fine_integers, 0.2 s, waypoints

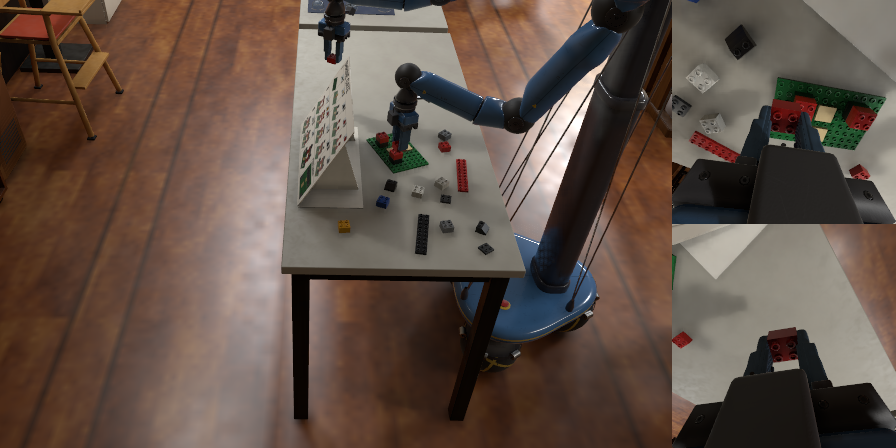R 719 -309 195, -1 0 -100, 88 -47 -1, 30. L 518 47 103, 0 0 -100, 39 -92 0, 30. Base. Camera 777 1619 1203, -4 -74 -67, -100 2 4
71918,-30853,19543,-26884,-16139,41,3039,51793,4714,10311,-30766,-6236,33,3037,0,0,0

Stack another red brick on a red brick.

71897,-30817,19535,-26890,-16143,21,0,51676,1408,8599,-30741,-6278,15,2040,-4,7,0
